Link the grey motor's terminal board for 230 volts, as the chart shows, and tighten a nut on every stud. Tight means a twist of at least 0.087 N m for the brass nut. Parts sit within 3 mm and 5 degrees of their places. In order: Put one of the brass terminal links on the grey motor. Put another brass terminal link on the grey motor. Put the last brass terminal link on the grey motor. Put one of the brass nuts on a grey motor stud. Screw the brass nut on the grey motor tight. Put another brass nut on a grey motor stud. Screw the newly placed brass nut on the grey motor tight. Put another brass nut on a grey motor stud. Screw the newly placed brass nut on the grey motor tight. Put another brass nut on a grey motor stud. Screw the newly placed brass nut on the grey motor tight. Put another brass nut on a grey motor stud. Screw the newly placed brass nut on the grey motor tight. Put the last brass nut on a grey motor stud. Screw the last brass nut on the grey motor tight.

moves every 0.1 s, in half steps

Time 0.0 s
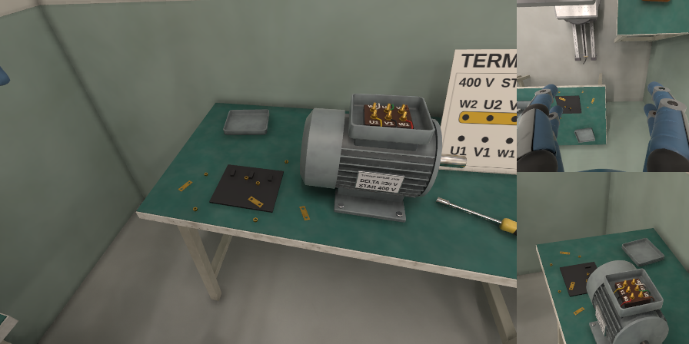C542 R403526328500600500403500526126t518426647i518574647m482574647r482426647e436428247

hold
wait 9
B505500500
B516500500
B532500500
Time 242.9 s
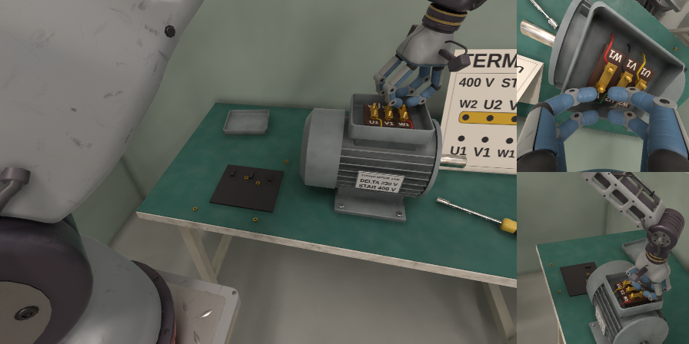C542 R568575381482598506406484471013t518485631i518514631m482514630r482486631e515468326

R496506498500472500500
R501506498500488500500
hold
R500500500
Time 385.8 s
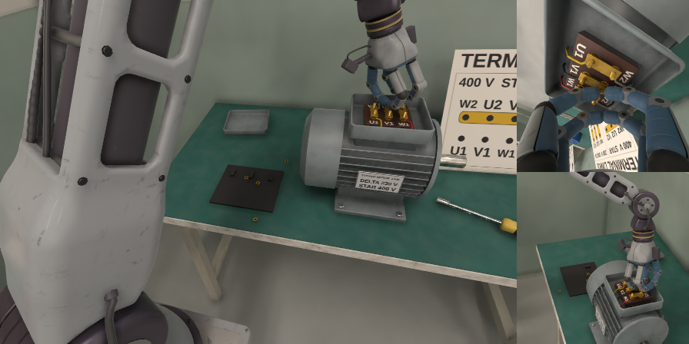C542 R568575380535593487482520596005t519489631i518510631m482507630r482494630e489484320

R500502496501538498500
R500502496500536500500
R501502494500536500500
R501502494500536500500
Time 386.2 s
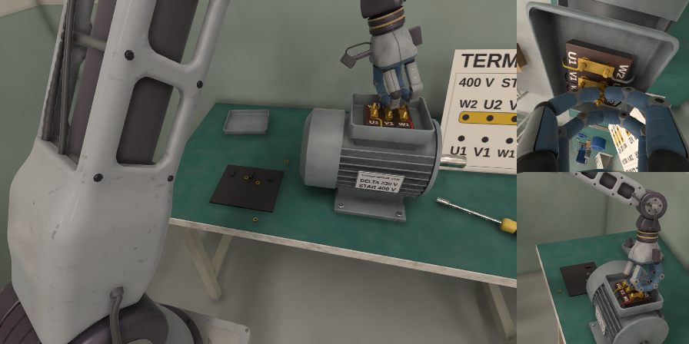C542 R568575378530593478509520598005t519489631i518510631m482507630r482494630e491486323

R501502494500538500500
R499502493500538500500
R498502495500536500500
R498504495500536500500
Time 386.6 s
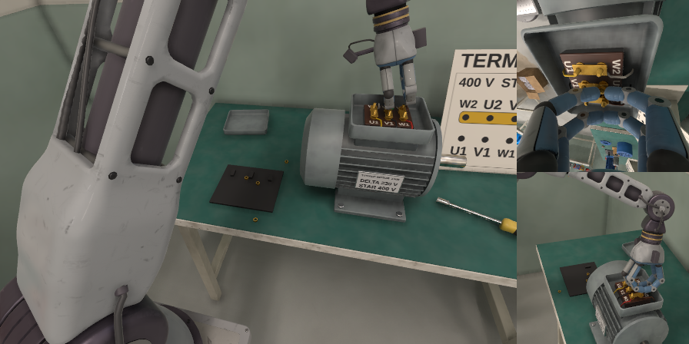C542 R568575377523593471535520592005t519489631i518510631m482507630r482494630e494490326

R497502494500536500500
R497502494500538500500
R497504494500538500500
R497504494500536500500
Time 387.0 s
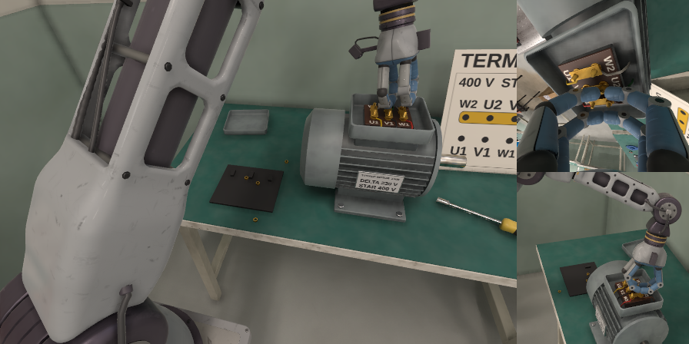C542 R567575376515593466559519578005t519490631i518510631m482507630r482494630e498493328

R497504496500536500500
R496504495500536500500
R496504495500536500500
R495504497500536500500
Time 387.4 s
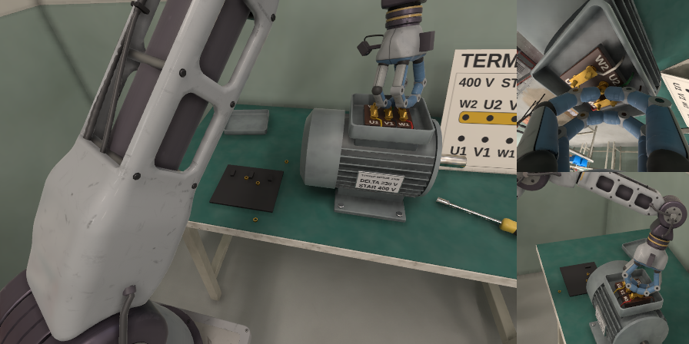C542 R566575375505593464578519560005t519490631i518510631m482507630r482494630e501496329

R495504497500536500500
R495504497499538502500
R495504497499538502500
R495504497500534500500
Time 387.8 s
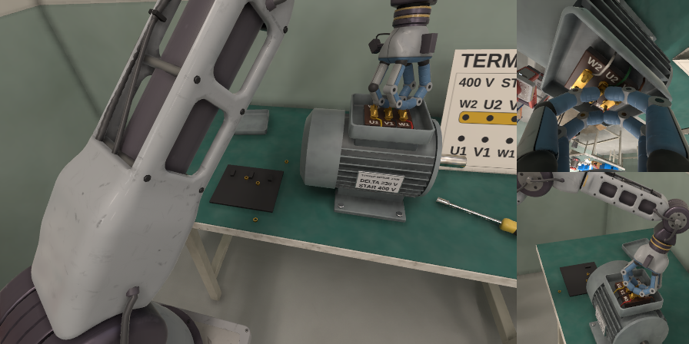C542 R565575374494593464591520536005t519489631i518510631m482507630r482494630e504499330

R495504497500528500500
R496504498500520500500
R497504501500510500500
hold
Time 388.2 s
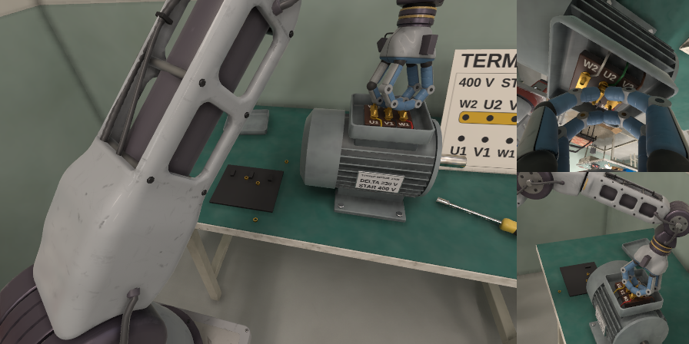C542 R564575374489593465596519522005t519489631i518510631m482507630r482494630e506499329

hold
R500500500500500500500
hold
Rt500503499i500492496
hold
Rt500502499i500495497m500497499r500503499
Rt500501500i500498499m500499500r500501500
Rt500499500i500501500m500501500r500499500
hold
Rt500498500i500502500
Rt500498500i500502500m500501500r500499500
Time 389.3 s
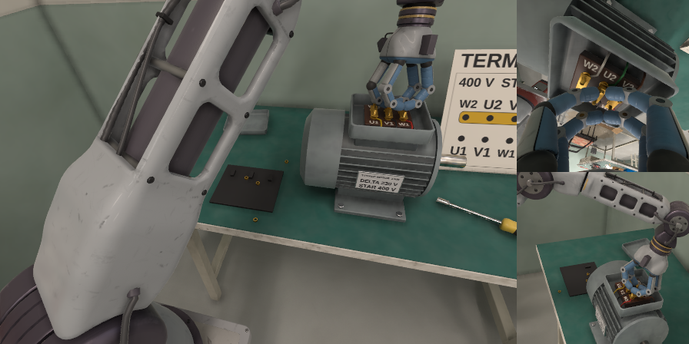C542 R564575374489593465596519521007t519488631i518511631m482508630r482493630e506499329

Rt500496500i500504500m500504500r500497500
Ri500504500r500496500
Rt500498500
hold
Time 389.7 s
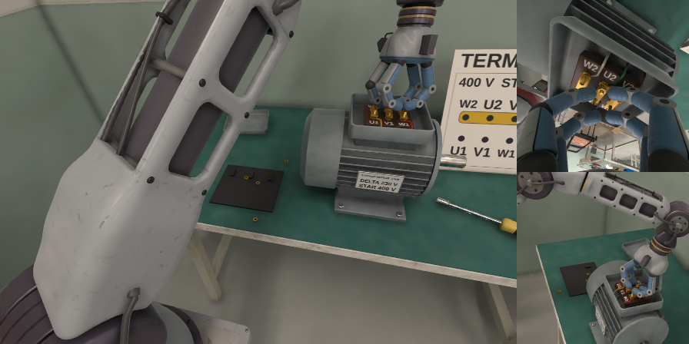C542 R564575374489593465596519521014t519485631i518515631m482511630r482489630e506499329

R500500500500498500500
R500496500500492500500
R502494501500482500500
R505496503500460500500m500502500r500498500
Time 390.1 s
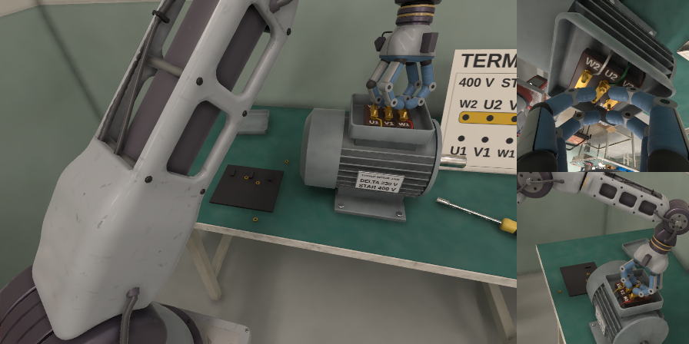C542 R565574374493593465593519531015t519485631i518515631m482512630r482489630e505499329

R506500506500436500500t500501500i500499500r500497500
R506500510498418499500m500502500
R508500511498408499500
R507500513500404500500
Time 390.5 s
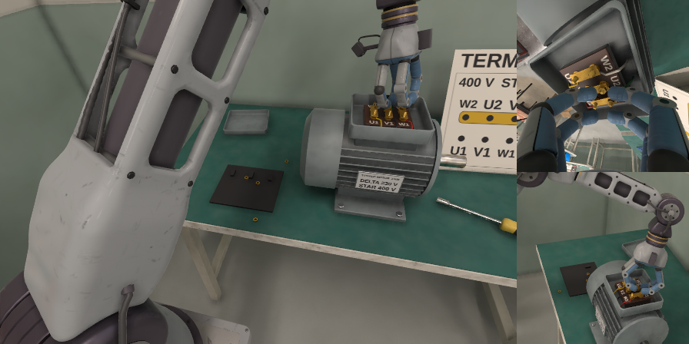C542 R567574376515593466558520579013t519485631i518515631m482514630r482486630e498494329

R504498514500404500500
R501498514498404499500
R500498513498402499500
R498500512500402500500
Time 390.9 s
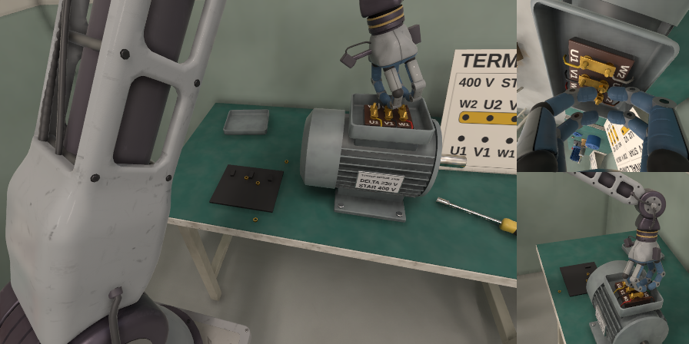C542 R568574379534593484490521597013t519485631i518514631m482514630r482486630e490486322

R496500512500406500500
R495498509500416500500
R494500506500428500500
R495504504500452500500
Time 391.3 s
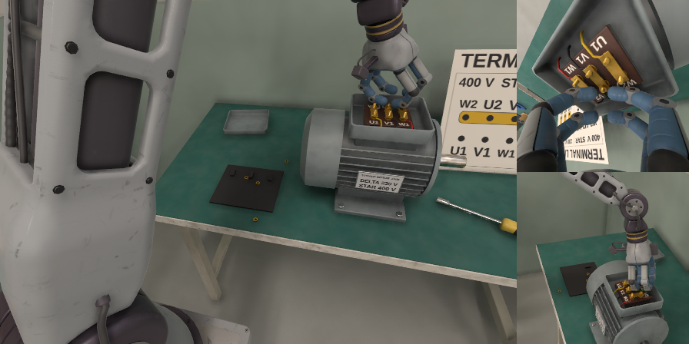C542 R567574382537593505438521576013t519485631i518514631m482514630r482486630e486480314

R499508502500476500500
hold
hold
hold
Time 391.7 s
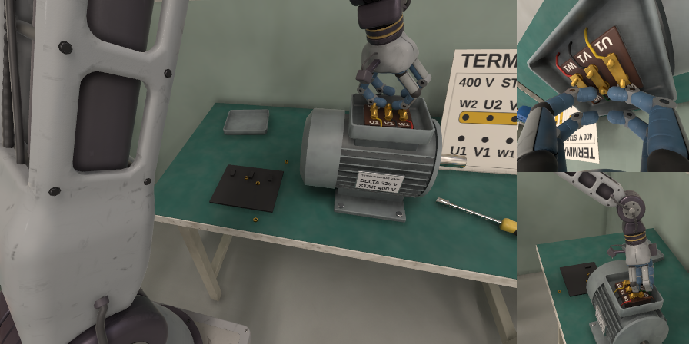C542 R567575382537593507434521572013t519485631i518515631m482514630r482486630e486479313

Rt500503500i500497500m500499501r500502501
R499500502t500506500i500495500m500496501r500505501
Ri500494499m500495500r500505500
Rt500504500i500500499m500495500r500506500
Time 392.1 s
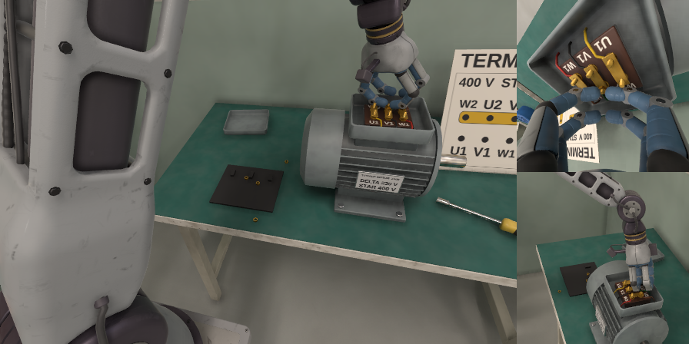C542 R567575382537593507434521572005t519490631i518511631m482510631r482490631e486479313

Rt500499500m500495500r500506500
Rt500499499m500495500r500505500
R497502501t500501499i500497500m500499499r500501499
Rt500504498i500494498m500496497r500503497
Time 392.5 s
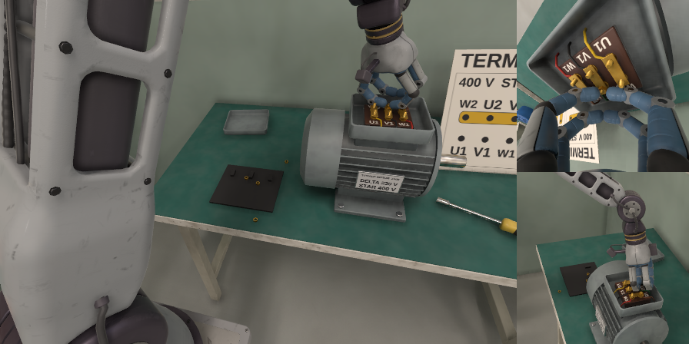C542 R567575382537593507434521572006t519489631i518511630m482507631r482493631e486479313

R500500500i500493497m500496496r500504496
Rt500504498
Rm500496498
hold
Ri500495498m500497499r500503499
hold
Rm500496498r500504498
hold
R500502500501510498500
R501502498501520498500
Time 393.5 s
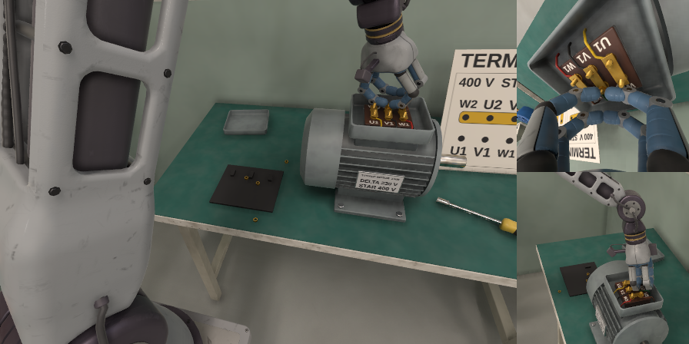C542 R567575382537593506436521574005t519490631i518510630m482506630r482494630e485479314

R502502496500528500500
R503502495500534500500
R503502495502538501500
R503502495502538501500
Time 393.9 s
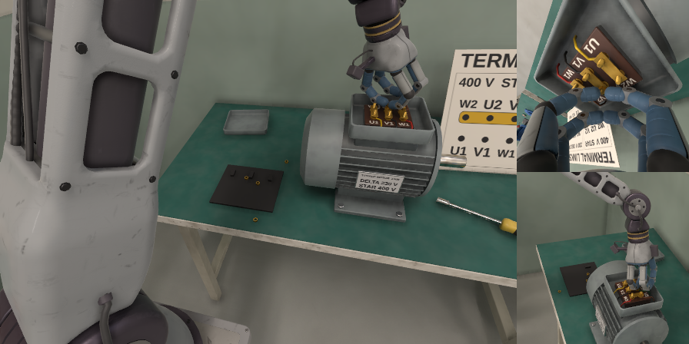C542 R567575381538593498455520587005t519490631i518510630m482506630r482494630e487481316

R502502496500538500500
R502502496500538500500
R500502496500536500500
R500502496500536500500
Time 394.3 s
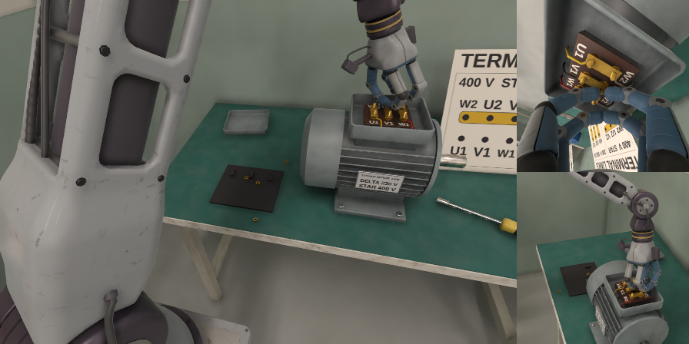C542 R568575380535593488480520596005t519490631i518510631m482506630r482494630e489483320

R500502496500538500500
R500504496500538500500
R500504496500538500500
R500502496500538500500
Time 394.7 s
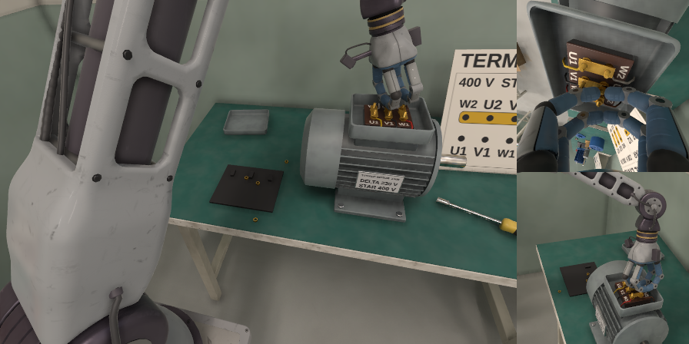C542 R568575378531593479507520598005t519490631i518510630m482506630r482494630e491486323

R498502495500538500500
R498502495500538500500
R497502496500536500500
R499502497500536500500
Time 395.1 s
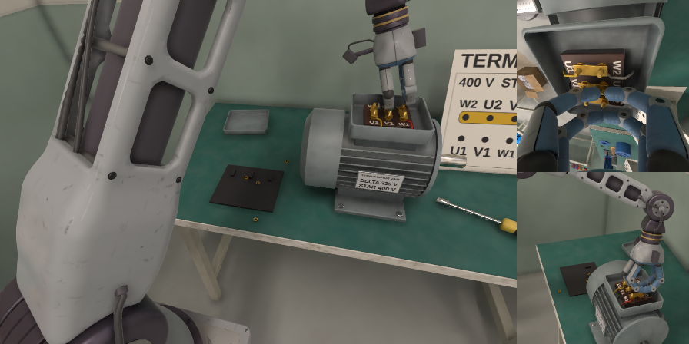C542 R568575377524593471533520592005t519490631i518510631m482506630r482494630e494490326

R499502497500538500500
R498502495500538500500
R498502495501538498500
R498502495501538498500
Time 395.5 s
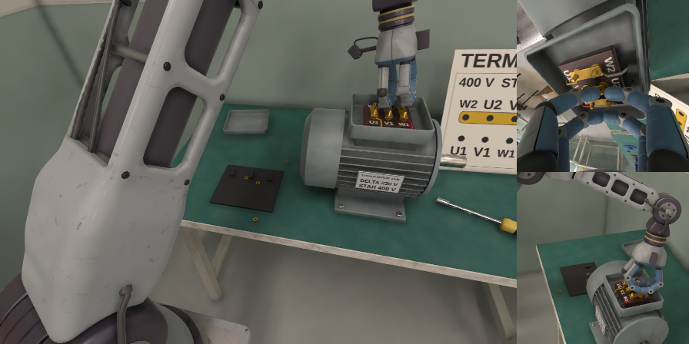C542 R567575376515593466557520580005t519490631i518510631m482506630r482494630e497493328

R497504496500536500500
R497504496500536500500
R497504496500538500500
R497504496500538500500
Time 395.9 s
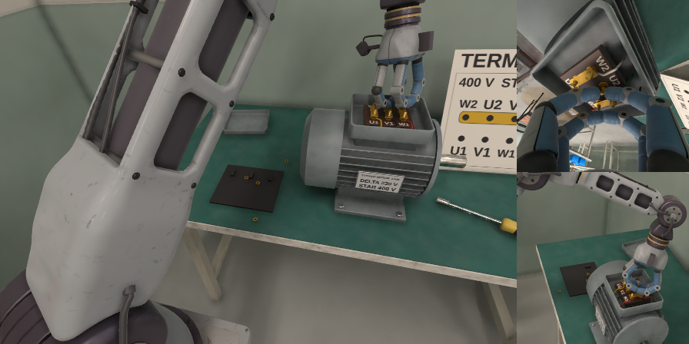C542 R566575375505593464577519561005t519490631i518510630m482506630r482494630e501496329

R496504495500538500500
R496504495500538500500
R496504495500536500500
R496504495500534500500
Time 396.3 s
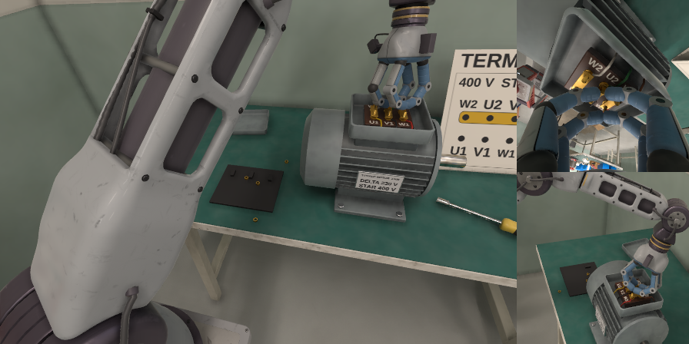C542 R565575374496593464591519538005t519490631i518511630m482506630r482494630e504498330

R497504496500530500500
R497504496500524500500
R499504497499514502500
hold
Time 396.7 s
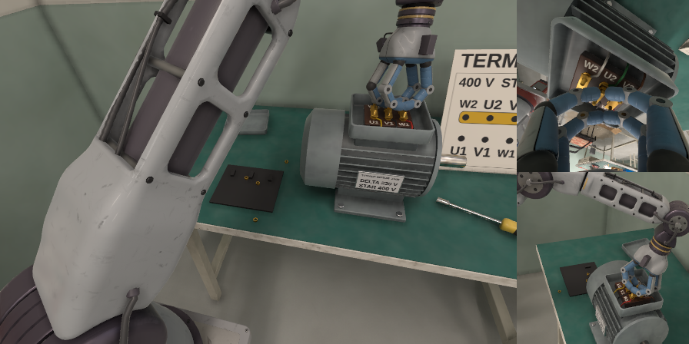C542 R564575374489593466596519522005t519490631i518511630m482506630r482494630e505499329

hold
R500500500
hold
Ri500494497
hold
Rt500503498i500495497m500497498r500503498
Rt500501499i500498499m500499499r500501499
Rt500499500i500501500m500501500r500499500
hold
Rt500499500i500502500m500501500r500499500
Rt500498500m500501500r500499500
Rt500497500i500504500m500505500r500495500
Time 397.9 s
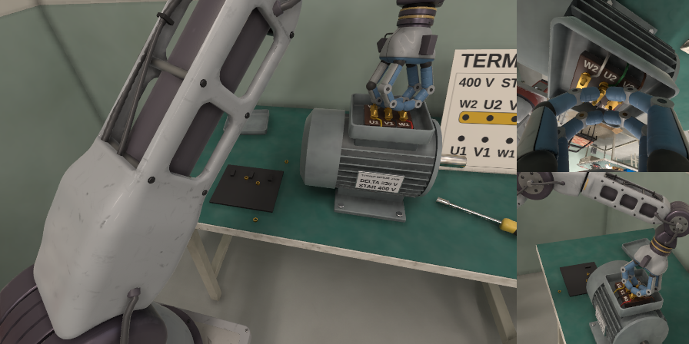C542 R564575374489593465596520522008t519489631i518512630m482508630r482493630e506500330

Rt500497500m500506500r500493500
Ri500502500
Rm500503501
hold
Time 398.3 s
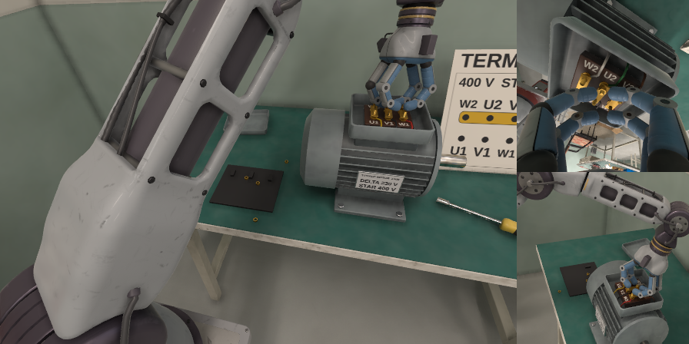C542 R564575374489593465596520522013t519486631i518515630m482514630r482486630e506500330

R500498500500494500500
R503494499500486500500
R505496503500464500500
R508500506500440500500
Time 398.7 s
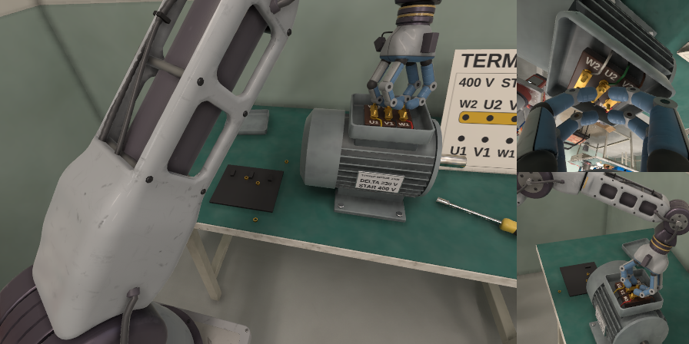C542 R565574374493593464592520534013t519486631i518515630m482514631r482486630e504499330

R507500508500420500500
R507498508499410497500
R505498512499404497500
R503498515500404500500
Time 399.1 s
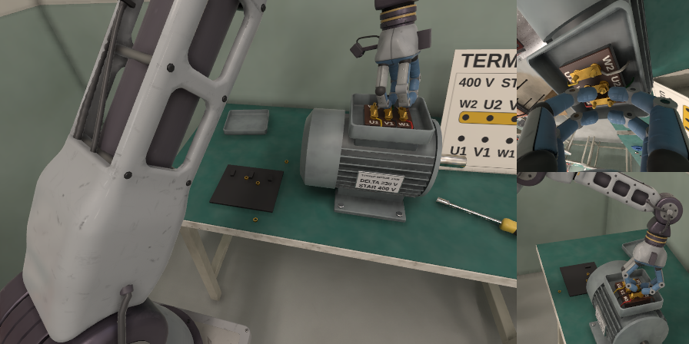C542 R567574376517593467553520582013t519486631i518515630m482514631r482486630e497492328

R501500514500404500500
R500500513498404499500
R498498512498402499500
R496500512500404500500
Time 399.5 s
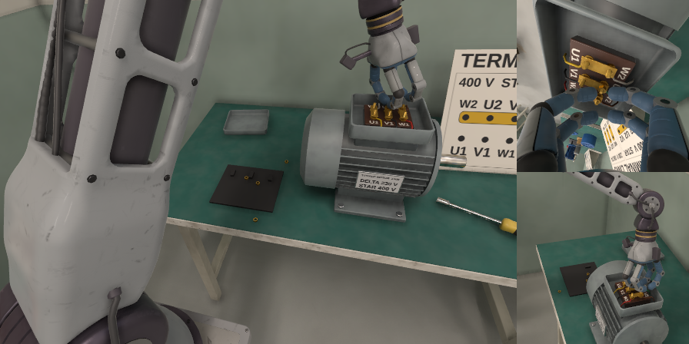C542 R568574380535593485485521597013t519486631i518515630m482514631r482486630e489484321

R495498509500412500500
R494500506500424500500
R495502504500448500500
R498506504500474500500
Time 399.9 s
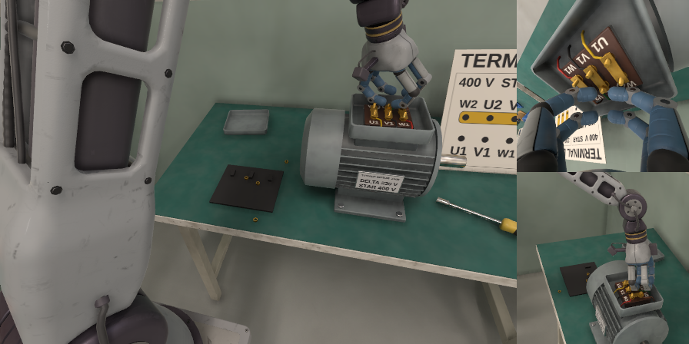C542 R567574382537593505437521575013t519486631i518515630m482514631r482486630e485479314

R499506502500490500500
hold
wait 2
Rt500504500i500497500m500497500r500503500
Rt500506500i500495500m500495500r500504500
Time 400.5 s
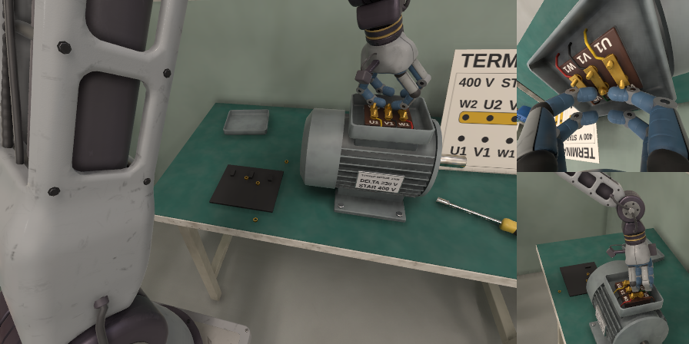C542 R567575382537593507434521572012t519486631i518514630m482514631r482486630e485479313

Rm500495500r500504500
Rt500504500i500495500m500495500r500504500
Rt500498500i500500501m500495500r500504501
Ri500500499m500495500r500504501
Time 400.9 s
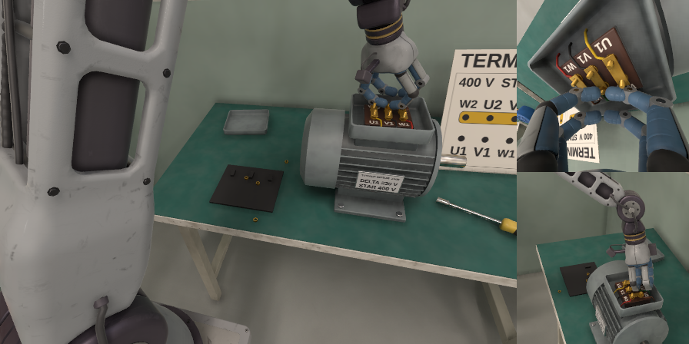C542 R567575382537593507434521572005t519490631i518511631m482508631r482491630e485479313

Ri500500499r500505500
Rt500502499i500497499m500498499r500502499
Rt500505497i500494497m500495496r500504496
Rt500505498i500494497r500504496
Ri500493497
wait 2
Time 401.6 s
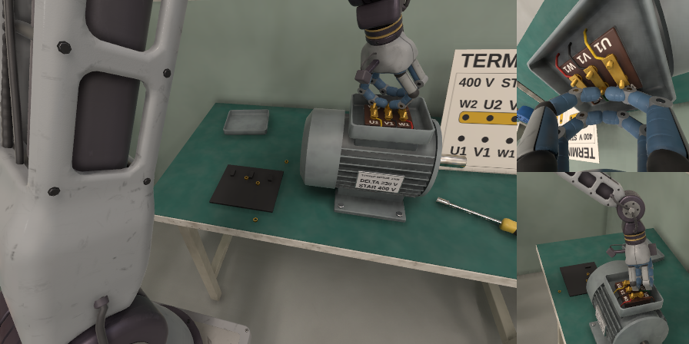C542 R567575382537593507434521572005t519490630i518511631m482505630r482493630e485479313

R500502500500504500500
R503502499500512500500
R504502497500522500500
R504502497500530500500
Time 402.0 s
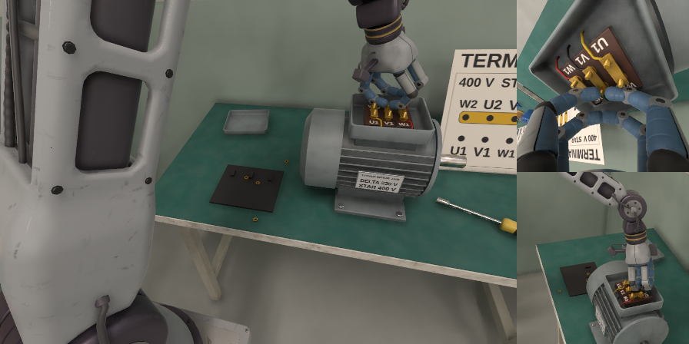C542 R567575382537593504441521578005t519490630i518511631m482505630r482493630e486480314

R504502497501534498500
R504502497503538499500
R505502496502538501500
R503502495500538500500
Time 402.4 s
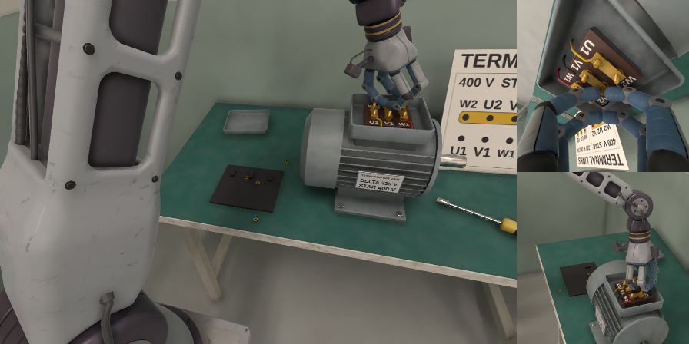C542 R568575380537593495463520591005t519490630i518511631m482505630r482493630e487482317

R503502495500538500500
R502502496500536500500
R502502496500536500500
R503502495500538500500
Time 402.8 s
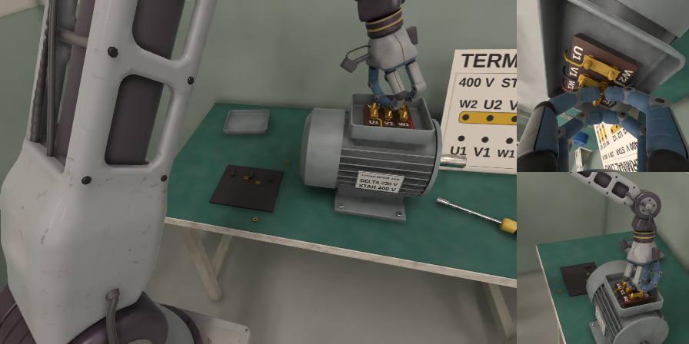C542 R568575379534593485489520597005t519490631i518510631m482505630r482493630e490484321

R501502494500538500500
R500502496500536500500
R500502496500536500500
R501502494501538498500
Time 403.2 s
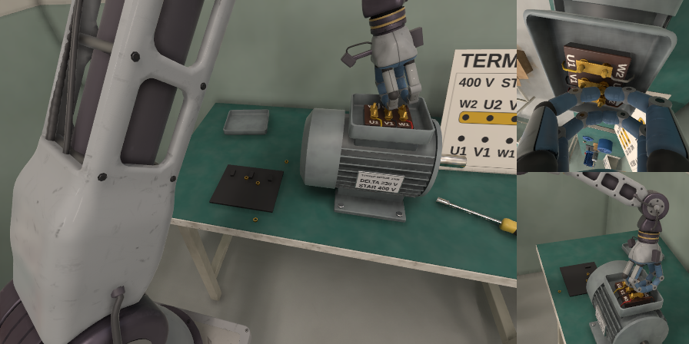C542 R568575378528593476516520597005t519490631i518510631m482505630r482493630e492487324

R501502494501538498500
R500502496500536500500
R498502495500536500500
R498502495500536500500
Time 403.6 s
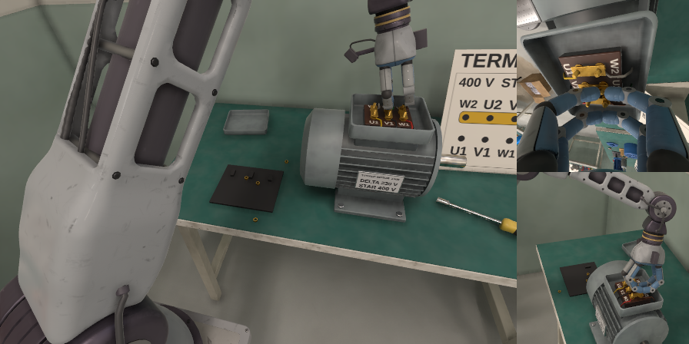C542 R568575376521593470542519589005t519490631i518510631m482505630r482493630e495491327

R500502496500538500500
R498502495500538500500
R498502495500536500500
R497502496500536500500
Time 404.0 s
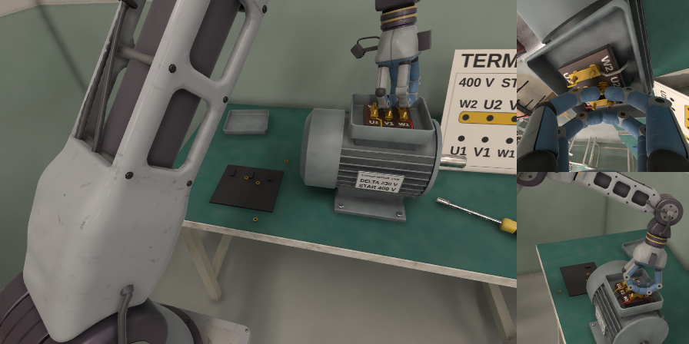C542 R567575375512593465564519574005t519490631i518510631m482505630r482493630e499494329

R497502496500538500500
R497502496500538500500
R497502496500536500500
R495502497500536500500
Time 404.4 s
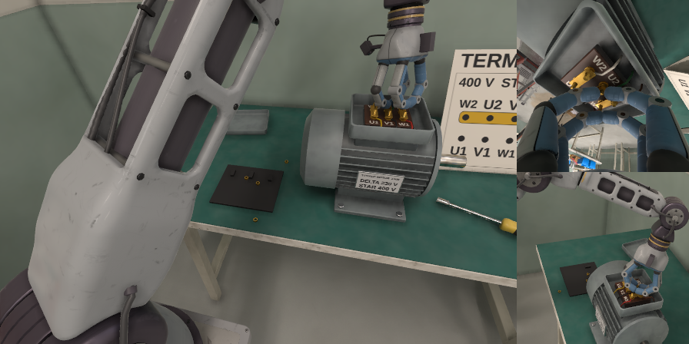C542 R566575374502593463582519554005t519489631i518510631m482505630r482493630e502497330

R495504497500538500500
R495504497500538500500
R496504498500534500500
R496504498500528500500
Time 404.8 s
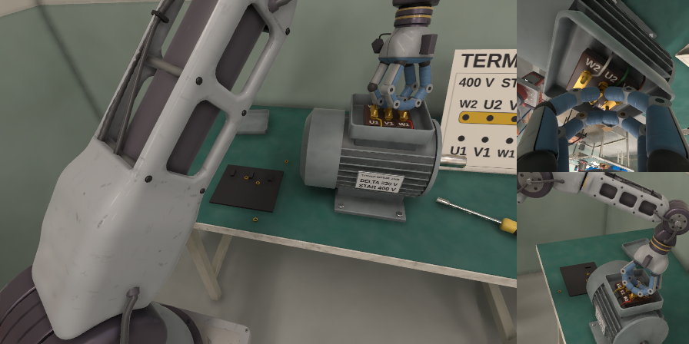C542 R565575374492593464593519530005t519489631i518510631m482505630r482493630e505499330

R498504499500518500500
R498504499500508500500
hold
hold
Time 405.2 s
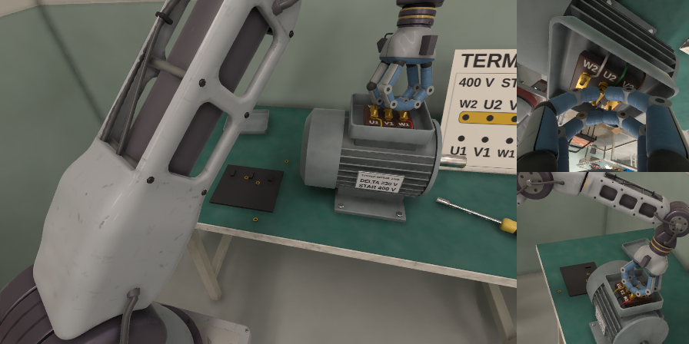C542 R564575374489593466596519522005t519489631i518510631m482505630r482493630e506499329

R500500500500500500500
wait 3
Rt500503499i500494496r500504498
Rt500501499i500497498m500498499r500502499
Rt500499500i500500501m500500501r500499500
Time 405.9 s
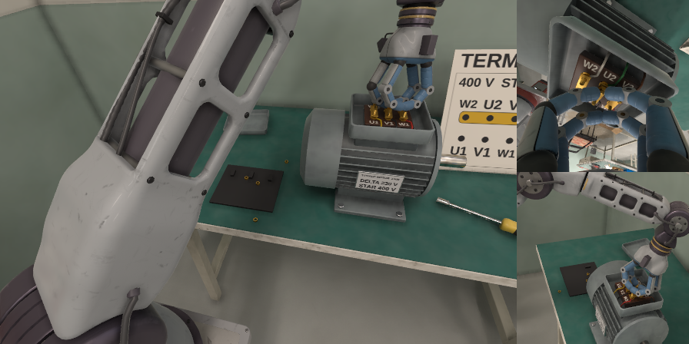C542 R564575374489593466596519522005t519489631i518510631m482505630r482493630e505499329

Ri500501500m500501500
Rt500499500r500499500
Rt500498500i500502500m500501499
Rt500497500i500503500m500502500r500498500
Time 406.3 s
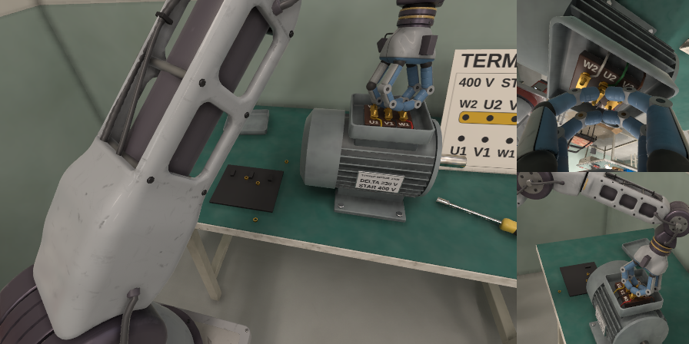C542 R564575374489593466596519522007t519488631i518511631m482506630r482491630e505499329

Rt500496500i500506500m500504500r500496500
Rt500498500
Ri500503500
hold
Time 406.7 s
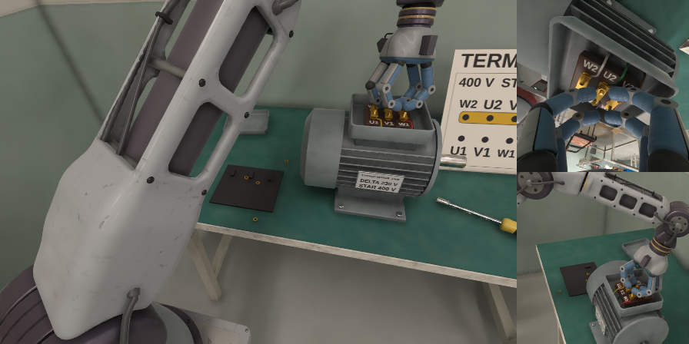C542 R564575374489593466596519522015t519485631i518516630m482510630r482488630e505499329

R500498500500496500500i500499500m500503500r500499500
R500494500500490500500m500504500r500498500
R503494504500470500500
R506498506500444500500i500499500
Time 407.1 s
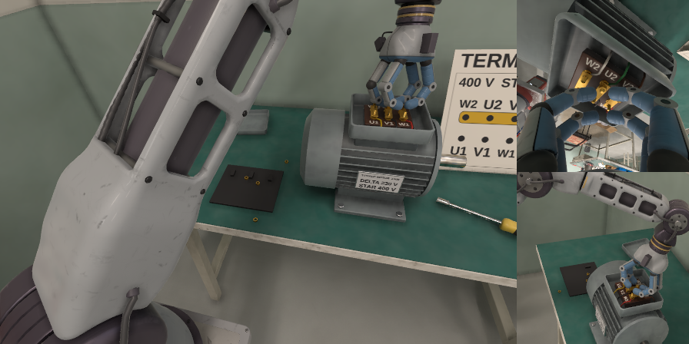C542 R565574374493593465593519532014t519485631i518515630m482513630r482486630e504499329

R507500508498424499500
R509498509498410499500
R508500511498404499500
R505498512500404500500
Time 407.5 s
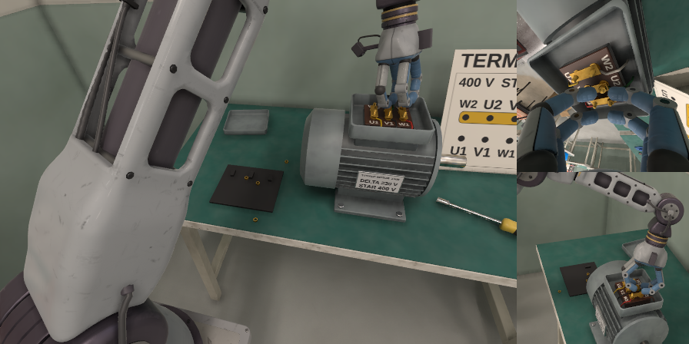C542 R567574376516593466556520580014t519485631i518515630m482514630r482486630e497493328

R502500513500404500500
R500500513498404499500
R497498514498402499500
R496498512500404500500
